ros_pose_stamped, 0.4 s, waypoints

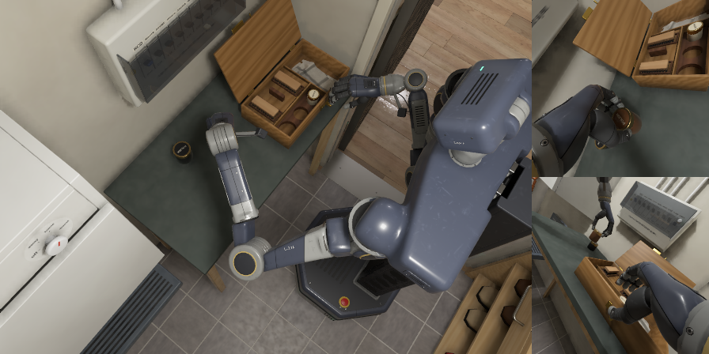R 370 -190 970, 43 31 -85, 68 51 53, 46, tips 15 16 125, 21 77 125, 4 78 125, -12 78 121, -27 80 109. L 562 142 1004, 0 0 -100, -71 71 0, 42, tips 15 -18 124, 21 -75 125, 4 -75 125, -12 -69 122, -27 -71 109. Base. Camera 156 540 2120, 20 -31 -93, -79 -61 3
right_pose: {position: {x: 0.3699, y: -0.1896, z: 0.9698}, orientation: {x: 0.431, y: 0.860, z: 0.244, w: 0.125}}
right_gripper: {position: 0.0459}
right_thumb: {thumb_x: 0.0154, thumb_y: 0.0163, thumb_z: 0.1245}
right_index: {index_x: 0.0212, index_y: 0.0768, index_z: 0.1249}
right_middle: {middle_x: 0.0038, middle_y: 0.0775, middle_z: 0.1252}
right_ring: {ring_x: -0.0123, ring_y: 0.0777, ring_z: 0.1215}
right_little: {little_x: -0.0273, little_y: 0.0798, little_z: 0.1093}
left_pose: {position: {x: 0.5623, y: 0.1425, z: 1.0045}, orientation: {x: -0.384, y: 0.923, z: 0.002, w: 0.001}}
left_gripper: {position: 0.0416}
left_thumb: {thumb_x: 0.0148, thumb_y: -0.0182, thumb_z: 0.1242}
left_index: {index_x: 0.0208, index_y: -0.0746, index_z: 0.1255}
left_middle: {middle_x: 0.0038, middle_y: -0.0750, middle_z: 0.1250}
left_ring: {ring_x: -0.0122, ring_y: -0.0687, ring_z: 0.1216}
left_little: {little_x: -0.0273, little_y: -0.0706, little_z: 0.1093}
base: {forward: 0.0000, left: 0.0000, turn_left: 0.000}

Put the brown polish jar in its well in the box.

right_pose: {position: {x: 0.3628, y: -0.1908, z: 0.9650}, orientation: {x: 0.436, y: 0.851, z: 0.260, w: 0.134}}
right_thumb: {thumb_x: 0.0153, thumb_y: 0.0165, thumb_z: 0.1245}
right_index: {index_x: 0.0212, index_y: 0.0769, index_z: 0.1249}
right_middle: {middle_x: 0.0039, middle_y: 0.0782, middle_z: 0.1251}
right_little: {little_x: -0.0274, little_y: 0.0800, little_z: 0.1092}
left_pose: {position: {x: 0.5306, y: 0.0486, z: 1.0098}, orientation: {x: -0.334, y: 0.943, z: 0.002, w: 0.000}}
left_gripper: {position: 0.0274}
left_thumb: {thumb_x: 0.0166, thumb_y: -0.0372, thumb_z: 0.1202}
left_index: {index_x: 0.0202, index_y: -0.0621, index_z: 0.1232}
left_middle: {middle_x: 0.0042, middle_y: -0.0676, middle_z: 0.1231}
left_ring: {ring_x: -0.0123, ring_y: -0.0686, ring_z: 0.1217}
left_little: {little_x: -0.0273, little_y: -0.0711, little_z: 0.1093}
base: {forward: 0.0004, left: 0.0000, turn_left: 0.000}
